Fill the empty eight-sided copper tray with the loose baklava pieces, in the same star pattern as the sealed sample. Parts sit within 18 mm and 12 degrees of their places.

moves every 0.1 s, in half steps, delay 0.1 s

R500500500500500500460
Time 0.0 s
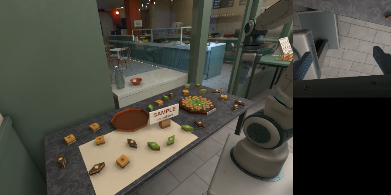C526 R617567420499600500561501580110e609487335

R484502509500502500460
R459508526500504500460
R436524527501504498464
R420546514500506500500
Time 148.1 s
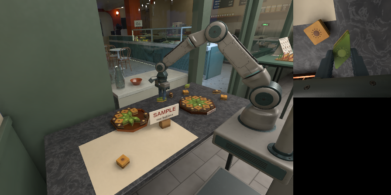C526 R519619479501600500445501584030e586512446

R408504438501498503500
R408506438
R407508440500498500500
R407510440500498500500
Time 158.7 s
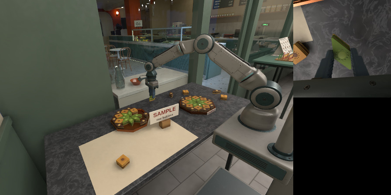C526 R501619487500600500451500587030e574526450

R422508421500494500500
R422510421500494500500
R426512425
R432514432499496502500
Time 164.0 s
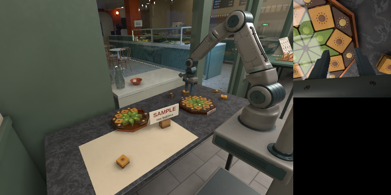C526 R575620503499600500453499588044e614502452

R602506547501502498500
R602506547501504498500
R600506546500504500500
R600506546500504500500
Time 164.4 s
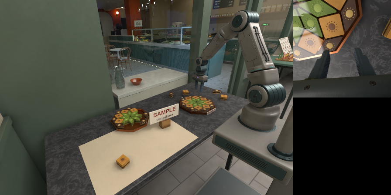C526 R600622514500600500456500590044e624502456

R602508547
R600508546501504498500
R600512546500504500500
R600512546
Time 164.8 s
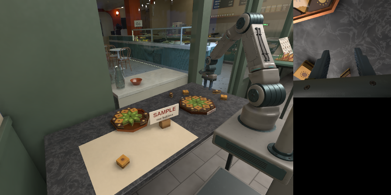C526 R621624524500600500458500591044e633504461

R597516544500504500500
R587518541
R569518532
R551514523501502498500
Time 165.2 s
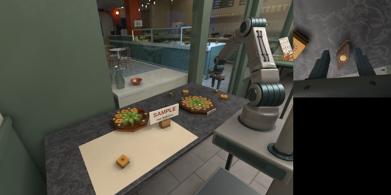C526 R641627533499600500460500592044e643510467

R527508512
hold
hold
hold
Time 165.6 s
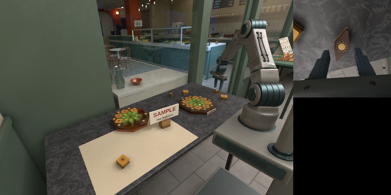C526 R646629536500600500461500592044e646512469

hold
R498518499
R498534499500502500500
R500534500
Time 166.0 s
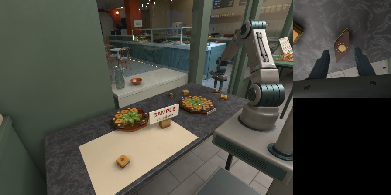C526 R646631535500600500461500592044e646513470

R500522500
R500510500
hold
hold
